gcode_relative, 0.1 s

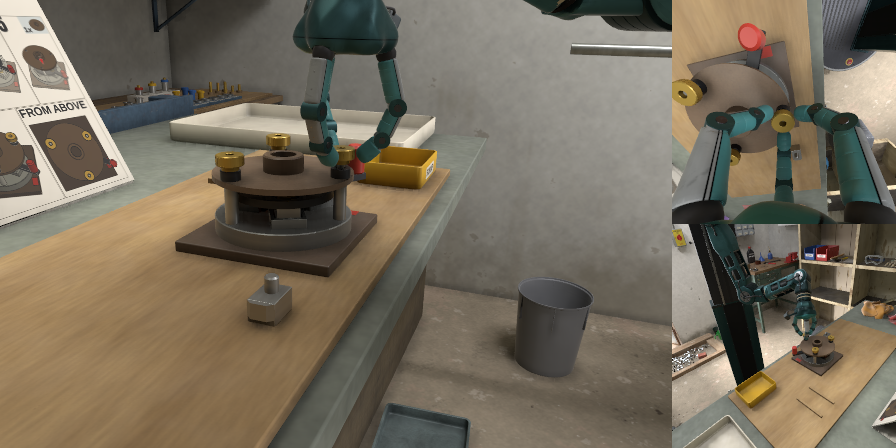R 364 232 119, 0 1 -100, -92 39 0, 30, tips 0 -24 152, 19 11 152, -20 12 152. Base. Camera 21 681 237, 58 -74 -34, -78 -62 2

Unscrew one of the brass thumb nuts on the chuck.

G91 G1 X0.3 Y-0.3 Z-0.1 A-0.1 B0.0 C-8.5 S30.2
